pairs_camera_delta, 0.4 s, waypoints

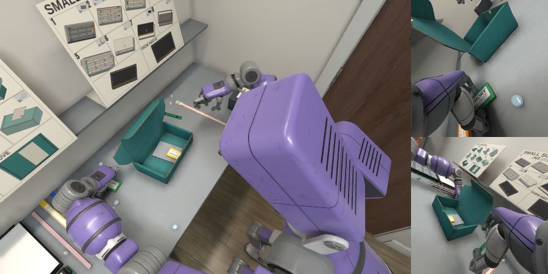R -2 -110 845, -34 57 75, -92 -5 -38, 30, tips 16 16 107, 16 77 107, 6 43 74, -10 40 66. L -370 179 810, -26 44 86, -41 76 -51, 24, tips 16 -20 106, 16 -74 107, 6 -44 72, -10 -41 64. Base. Camera 1620, 0 -56 -83

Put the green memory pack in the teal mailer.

R: position x=+0 y=+0 z=+0 grip=+1 thumb thumb_x=+0 thumb_y=+1 thumb_z=+0 middle middle_x=+0 middle_y=+0 middle_z=-1 ring ring_x=+0 ring_y=+0 ring_z=+0 | L: position x=+19 y=+6 z=-9 rotation rx=-0.3 ry=+0.0 rz=+0.0 grip=-15 thumb thumb_x=+1 thumb_y=-9 thumb_z=-2 index index_x=+1 index_y=+8 index_z=-2 middle middle_x=+0 middle_y=+0 middle_z=-5 ring ring_x=+0 ring_y=+0 ring_z=-4 | base forward=+0 left=+0 turn_left=+0.0
